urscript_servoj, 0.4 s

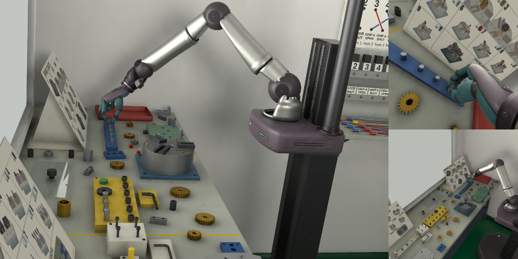R joints 32 52 1 79 50 24 -74, 634 -267 44, 0 0 -100, 100 0 0, 4, tips 16 39 123, 23 58 124, 6 58 124, -10 42 56, -21 40 52. Torso joints 705. Base. Camera 830 1627 631, -26 -92 -30, -97 23 11
servoj([0.5593, 0.9119, 0.0122, 1.3862, 0.8739, 0.4136, -1.2923])
rq_move(245)
set_thumb([0.016, 0.039, 0.123])
set_index([0.023, 0.058, 0.124])
set_middle([0.006, 0.058, 0.124])
set_ring([-0.010, 0.042, 0.056])
set_little([-0.021, 0.040, 0.052])
set_torso([0.705])
set_base([0.000, 0.000, 0.0000])

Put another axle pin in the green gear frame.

servoj([0.5442, 0.8805, -0.0132, 1.3861, 0.8551, 0.4440, -1.2560])
rq_move(255)
set_thumb([0.015, 0.045, 0.121])
set_index([0.022, 0.054, 0.123])
set_middle([0.005, 0.054, 0.122])
set_ring([-0.010, 0.044, 0.055])
set_little([-0.021, 0.041, 0.051])
